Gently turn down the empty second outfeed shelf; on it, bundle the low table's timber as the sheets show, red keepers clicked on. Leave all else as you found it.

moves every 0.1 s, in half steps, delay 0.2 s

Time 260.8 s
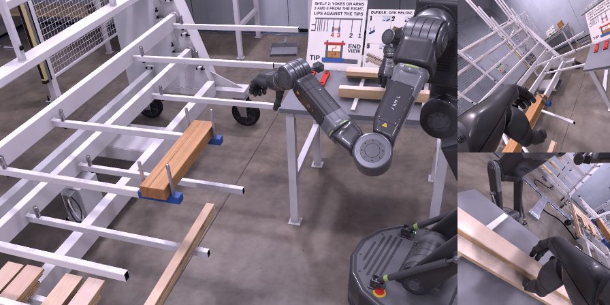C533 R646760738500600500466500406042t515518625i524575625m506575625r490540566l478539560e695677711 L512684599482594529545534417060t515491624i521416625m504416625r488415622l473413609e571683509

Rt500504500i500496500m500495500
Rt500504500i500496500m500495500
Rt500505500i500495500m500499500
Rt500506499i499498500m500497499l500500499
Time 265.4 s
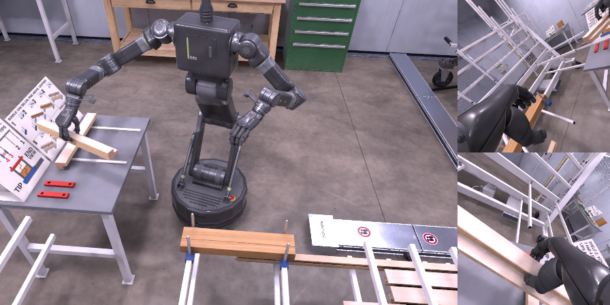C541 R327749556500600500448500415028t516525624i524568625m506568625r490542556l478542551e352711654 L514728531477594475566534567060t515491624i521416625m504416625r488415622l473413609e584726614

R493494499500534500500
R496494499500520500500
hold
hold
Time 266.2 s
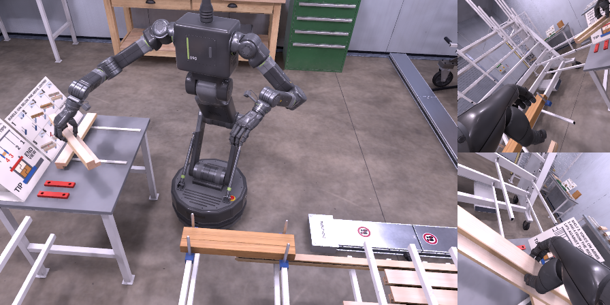C541 R325748555501600500425500434028t515525624i524568625m506568625r490543556l478542551e353711650 L514728531477594475566534567060t515491624i521416625m504416625r488415622l473413609e584727614

hold
hold
R502494504
hold
hold
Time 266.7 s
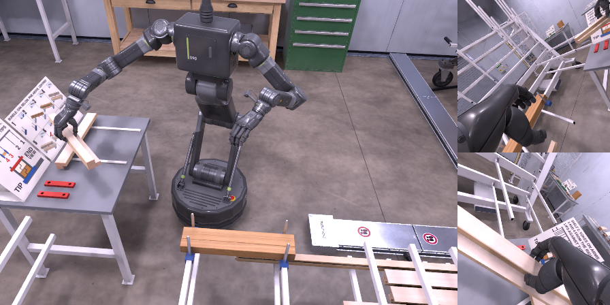C541 R325748555501600500425500433028t515525624i524568625m506568625r490543556l478542551e353711650 L514728531477594475566534567060t515491624i521416625m504416625r488415622l473413609e584727614

hold
B502504506
B506511516
B510519528
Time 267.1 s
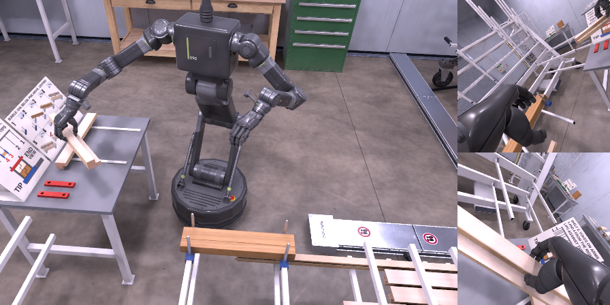C541 R325748556501600500425500433028t515525624i524568625m506568625r490543556l478542551e353711650 L515728531477594475566534567060t515491624i521416625m504416625r488415622l473413609e584727614

B514527539
B517535551
B520541560
B522545567
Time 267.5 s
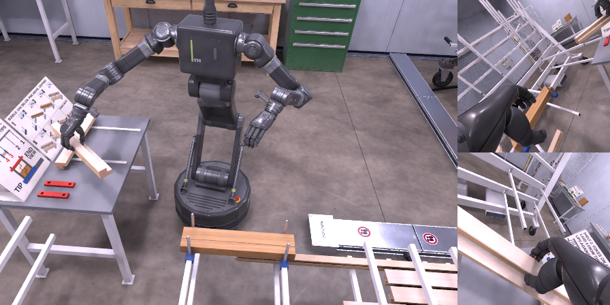C541 R346748531501600500433500425028t515525624i524568625m506568625r490543556l478542551e363711628 L537728528480594472558534574060t515491624i521416625m504416625r488415622l473413609e597727618

B524551574
B525554578
B526555580
B526556581
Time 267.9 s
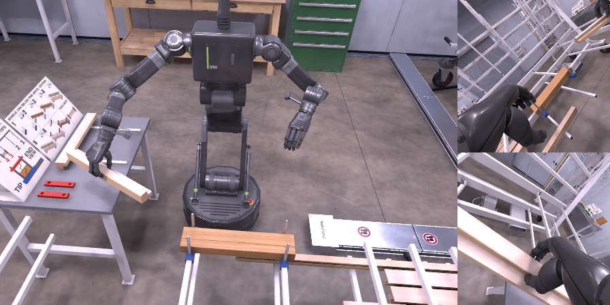C541 R392748491501600500450501413028t515525624i524568625m506568625r490543556l478542551e389711590 L580728528486594469542534584060t515491624i521416625m504416625r488415622l473413609e620727629

B526556581
B524553576
B523549572
B521545566
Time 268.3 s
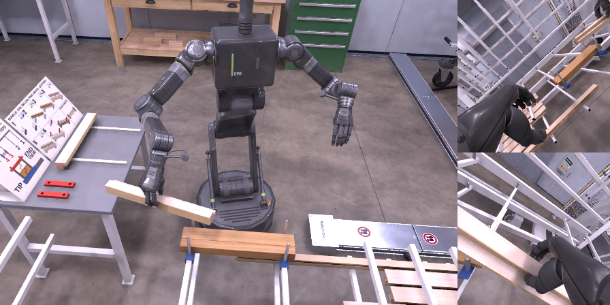C541 R446748463500600500469500405028t515525624i524568625m506568625r490543556l478542551e417711563 L622729537493594467523534591060t515491624i521416625m504416625r488415622l473413609e637727642

B519540558
B516534550
B513526539
B510518528
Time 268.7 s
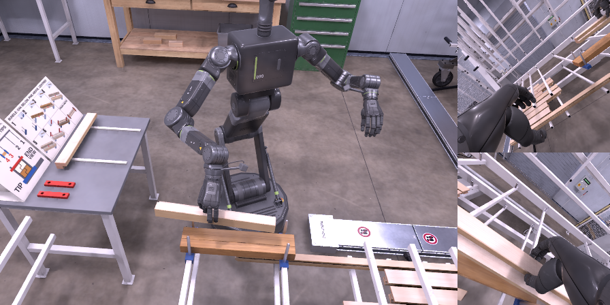C541 R502748447500600500489500401028t515525624i524568625m506568625r490543556l478542551e459711536 L660729555499594466505534594060t515491624i521416625m504416625r488415622l473413609e656727663

B506510515
hold
hold
hold
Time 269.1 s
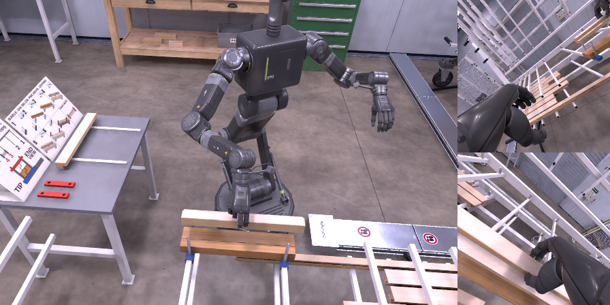C541 R518748444500600500494500400028t515525624i524568625m506568625r490543556l478542551e470711531 L669729561501594466499534594060t515491624i521416625m504416625r488415622l473413609e659727669

hold
hold
hold
Rt501532488
